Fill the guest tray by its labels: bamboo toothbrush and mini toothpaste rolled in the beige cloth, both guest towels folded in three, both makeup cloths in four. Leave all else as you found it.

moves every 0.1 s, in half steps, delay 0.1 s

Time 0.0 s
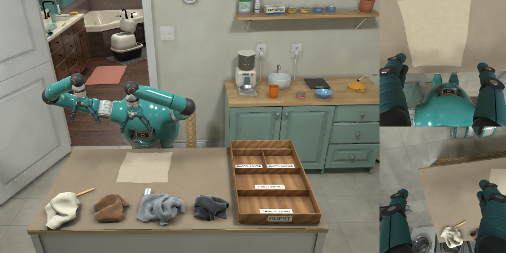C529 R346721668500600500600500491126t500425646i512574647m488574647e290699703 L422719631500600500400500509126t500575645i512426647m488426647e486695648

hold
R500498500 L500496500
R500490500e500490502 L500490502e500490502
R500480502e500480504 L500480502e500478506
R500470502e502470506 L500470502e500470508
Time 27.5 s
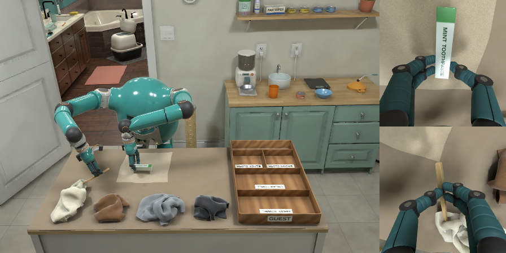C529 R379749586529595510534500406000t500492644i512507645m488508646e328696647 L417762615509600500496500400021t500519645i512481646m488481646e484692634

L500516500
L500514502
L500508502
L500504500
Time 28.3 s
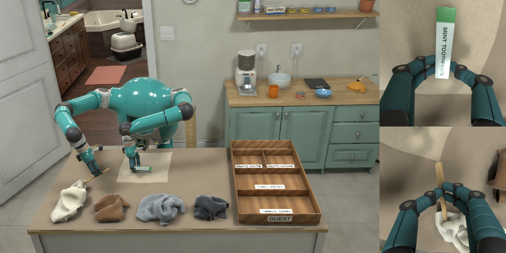C529 R379749586529595510534500406000t500492644i512507645m488508646e328696647 L417766615509600500496500400021t500519645i512481646m488481646e484694633

R506508500498504504500 Lt500501500i500499500m500499500
R508510499496506506500
R512514499499510508500 L500494500t500501500i500498500m500498500
R518518499499514510500 L502486500t500502500i500497500m500497500
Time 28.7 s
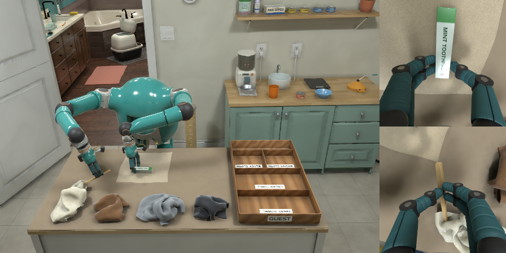C529 R380751586526596508530500405000t500492644i512507645m488508646e329696647 L417766615509600500496500400024t500521645i512480646m488480646e484694633

R526526498497520514500e522488494 L506470498t500505500i500494500m500494500
R532532500495526518500 L508454497t500507500i500494500m500494500
R532532500495528518500t500514492i500496499 L510450497i500495500
R528532498497526516500 L510454497
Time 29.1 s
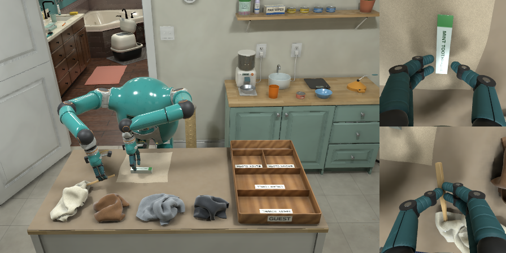C529 R386757586515599502513500401000t500492644i512507645m488508646e335694645 L419758614509600500496500400035t500526645i512474647m488474646e485690634

R522524496499520512500 L514466493i500499500
R516518499501514510500 L519478491500500502500t500499500i500501500m500501500
R510514499501510508500 L527486488500500504500t500496499i500504499m500503499e529490508
R510512499498508506500 L535488483500502504500t500498500i500503500m500503500
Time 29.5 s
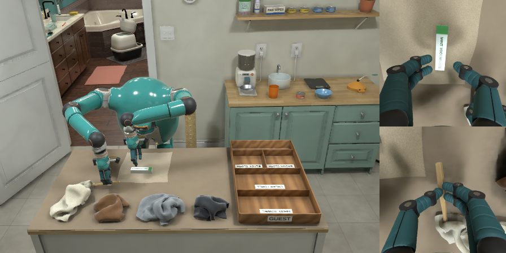C529 R390762585507600500500500400000t500492644i512507645m488509646e340695644 L422751613508600500496500400038t500528645i512473647m488473647e488687635

R508512499498508506500 L539490479500502506500t500496499i500503499m500503499
R508512501500508506500 L540492477500502506500t500499501i500502501m500502501
R508512499500506504500 L540492477500502506500t500497500i500502500m500502500
R506510500500504502500 L539492479500502506500t500499501
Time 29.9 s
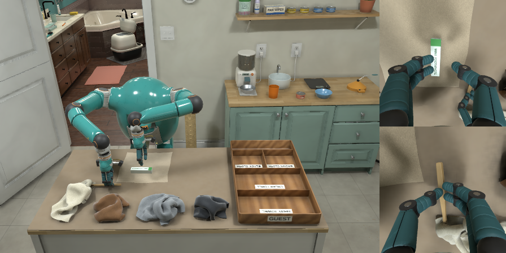C529 R392765585502600500493500400000t500492644i512507646m488509646e345696643 L431749608503600500495500400031t500525645i512476646m488476646e499687638

R504508500500504502500 L531494484t500497499i500503499m500503499
R504504500500504502500 L521496488500500504500t500500501i500501500m500501500
L510498493
Lt500501501i500499501
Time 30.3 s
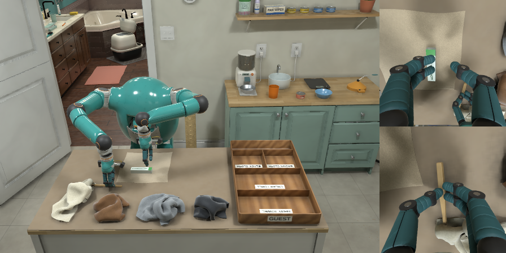C529 R392766585500600500491500400000t500492644i512508646m488509646e346696642 L436748605500600500494500400027t500523645i512478646m488478646e503688639

R500504500
L500500500
hold
Lt500508502i500493502m500492503
Lt500521504i500477504m500476505
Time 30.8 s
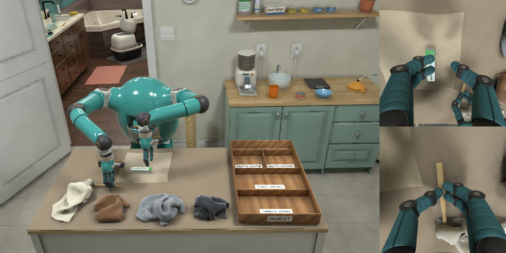C529 R393766585500600500490500400000t500492644i512508646m488509646e346696642 L437748605500600500494500400029t500524646i512477647m488477646e503688639

Lt500540503i500464503m500464503
Lt500542498i500457498m500457498
Lt500531496i500468496
Lt500516496m500482496
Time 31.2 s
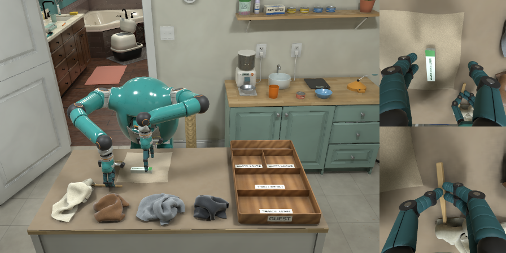C529 R393766585500600500490500400000t500492644i512508646m488509646e346696642 L437748605500600500494500400118t500568648i512433649m488433649e503688639

hold
Lt500503499i500498499
Rt500511494i500496499m500493497 Lt500499499i500500499m500500499
Rt500504498i500499499m500498499 L498500498t500496501i500503501m500503501
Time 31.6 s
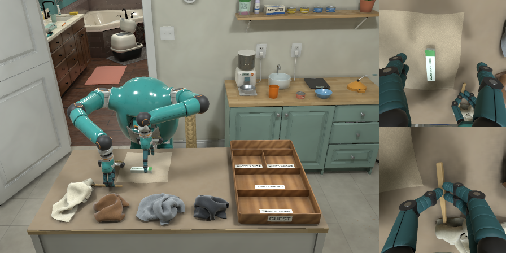C529 R393766585500600500490500400000t500492644i512508646m488509646e346696642 L437748605500600500494500400126t500574646i512427647m488427647e503688639

Rt500499500i500501500m500501500 L496500496t500498499i500503499m500502499
Rt500498500i500502500m500502500 L494500494t500496499i500504499m500504499
Rt500499500i500501500m500501500 L493500492t500493499i500507499m500507499
R500504502t500498500i500501500m500501500 L491500493t500497500i500501500m500501500
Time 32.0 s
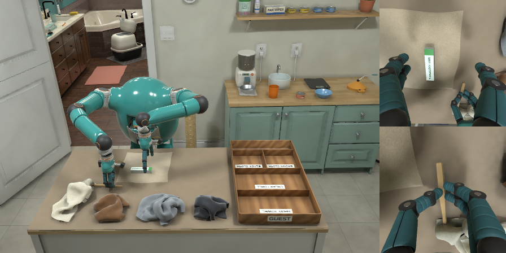C529 R393766585500600500490500400002t500491643i512509646m488511646e346696642 L436748604500600500494500400121t500570646i512431647m488431647e502688639

R500504502t500491501i500508500m500507500 L489502491t500494502i500504502m500504502
R496504502500500496500t500485502i500512500m500511500 L483502489t500496500i500507500m500507500
R490502501499500492500t500484502m500511500 L479502488t500491500i500511500m500511500
R478496500499500482500t500491501i500506500m500506500 L471504482t500492499i500509499m500509499
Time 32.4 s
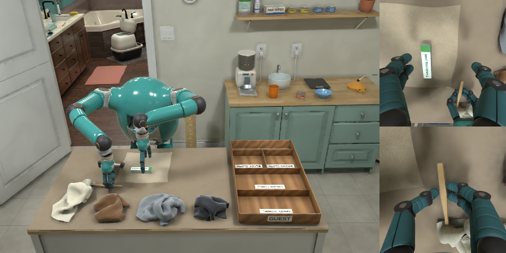C529 R392767585503600500490500400023t500479645i512519646m488520646e343696643 L432748602500600501494500400104t500562646i512440647m488440647e498689637

R470494502498500474500t500499501i500502501m500501501 L464506479t500493499i500510499m500510499
R466496503498500470500m500499500 L458508477t500495499i500511499m500511499
R468498502498500470500 L458508477t500495500i500511499m500511499
R472498502498500476500i500499500m500499500 L460510479t500494500i500512493m500512493
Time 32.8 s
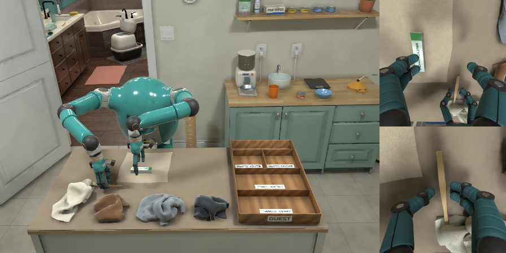C529 R386766585521598498490500400027t500478646i512521647m488521647e332698646 L425749597500600501494501400086t500554646i512451646m488451646e491690635

R478498502499500482500 L462510481t500492500i500513488m500513488
R482498499499498484500 L462510481t500492498i500512486m500512486
R484500501499500486500e475504512 L463512483498502500500t500491494
R484500501497500488500 L461514483t500491491i500504495m500504495
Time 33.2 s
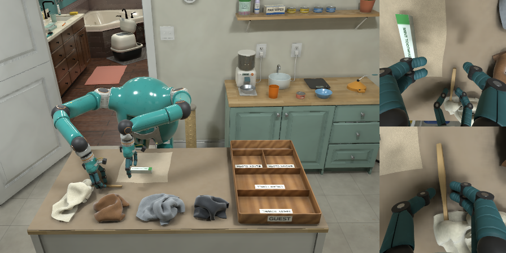C529 R382765585534594497491500400026t500478646i512521647m488521647e322701649 L416751593500600501494501400062t500546645i512467634m488467634e480692633

R484500501499500490500 L461514483t500490488i500504498m500504498
R486502501499500490500 L461516483t500489489i500504499m500504499
R488502501499500490500 L463516483t500491493i500505500m500505500
R488502501499500490500 L465514485500502500500t500493496i500505500m500505500
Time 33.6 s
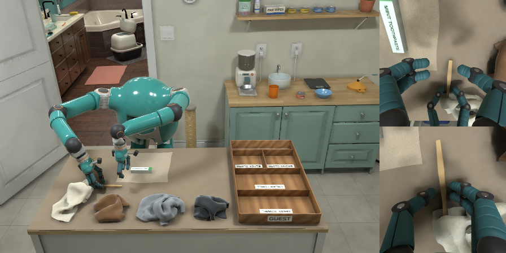C529 R378765586543590496491500400026t500478646i512520647m488521647e316703653 L406755589500600500493500400042t500531631i512472631m488472631e467696633

R490500501499500490500 L467514486t500494499i500505500m500505500
R490500501499500492500 L469514488t500494500i500504500m500504500
R490500501500500494500 L471512490t500499500i500506500m500506500
R494500500500500496500 L477508492t500499499i500507499m500507499
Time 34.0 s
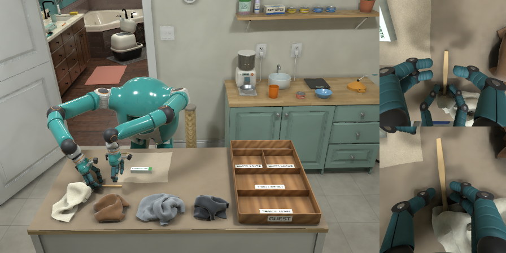C529 R377765586548588495491500400026t500478646i512520647m488521647e314705654 L400758586500600501492501400031t500525629i512477631m488477631e459699634

R496500500500500496500 L485506493t500502500i500501500m500501500
L494504496t500496499i500502499m500502499
Lt500497500i500498500m500498500
Lt500497500
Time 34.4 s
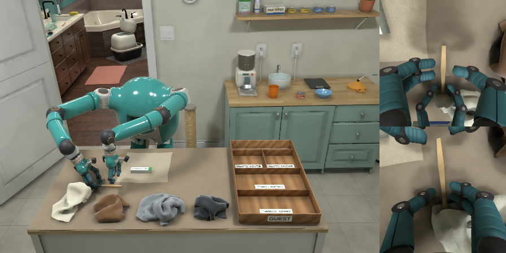C529 R376765586550587495491500400026t500478646i512520647m488521647e313705655 L398759585500600500492500400026t500523629i512480630m488480630e454700635

hold
L498500500
L498506500
L500516500
L500524500500498500500
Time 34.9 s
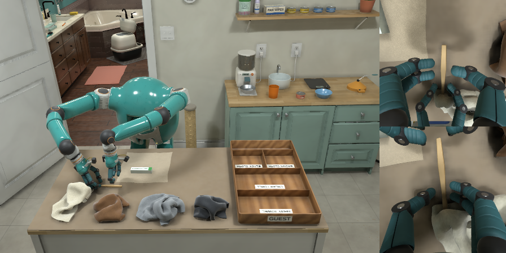C529 R376765586550587495491500400026t500478646i512520647m488521647e313705655 L397759585500600500492500400026t500522629i512479630m488479630e454701635

L500526500500496500500
L498528502500496500500
L498528502500496500500
L500522500
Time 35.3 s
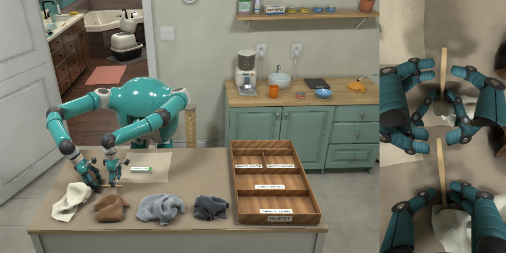C529 R376765586550587495491500400026t500478646i512520647m488521647e313705655 L397766585500600500495500400026t500522629i512479630m488479630e454704634

L500518500
L500514500
L500512500
L502510500
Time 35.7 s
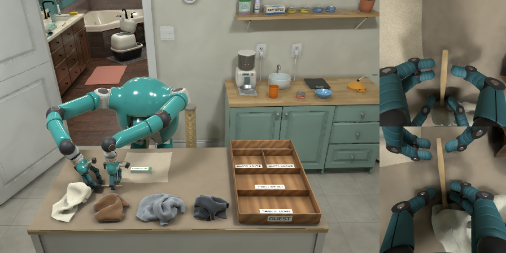C529 R376765586550587495491500400026t500478646i512520647m488521647e313705655 L397769585500600500496500400026t500522629i512479630m488479630e454706634

L500508500
L500506500
L500506500
hold
